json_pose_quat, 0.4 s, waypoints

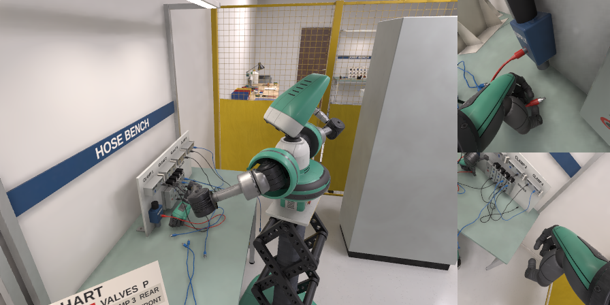R 288 -482 384, 0 0 -100, 91 42 0, 11, tips 17 29 107, 18 65 108, 7 44 74, -10 41 66, -22 39 59. L 524 240 -4, 28 3 -96, 12 -99 1, 9, tips 17 -30 106, 18 -64 108, 6 -44 74, -10 -40 66, -22 -39 60. Base. Camera -275 1049 886, 46 -79 -40, -87 -50 -1
{"right": {"position": [0.288, -0.482, 0.384], "rotation": [0.000, -0.538, -0.843, -0.001], "gripper": 0.011, "thumb": [0.017, 0.029, 0.107], "index": [0.018, 0.065, 0.108], "middle": [0.007, 0.044, 0.074], "ring": [-0.010, 0.041, 0.066], "little": [-0.022, 0.039, 0.059]}, "left": {"position": [0.524, 0.240, -0.004], "rotation": [0.005, -0.988, -0.058, -0.140], "gripper": 0.009, "thumb": [0.017, -0.030, 0.106], "index": [0.018, -0.064, 0.108], "middle": [0.006, -0.044, 0.074], "ring": [-0.010, -0.040, 0.066], "little": [-0.022, -0.039, 0.060]}, "base": [0.000, 0.000, 0.000]}

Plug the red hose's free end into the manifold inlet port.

{"right": {"gripper": 0.010, "thumb": [0.017, 0.028, 0.107], "middle": [0.006, 0.044, 0.074], "ring": [-0.010, 0.040, 0.065], "little": [-0.021, 0.039, 0.058]}, "left": {"position": [0.525, 0.240, -0.005], "gripper": 0.000, "thumb": [0.017, -0.035, 0.106], "index": [0.019, -0.057, 0.108], "middle": [0.006, -0.044, 0.073], "little": [-0.021, -0.039, 0.060]}}
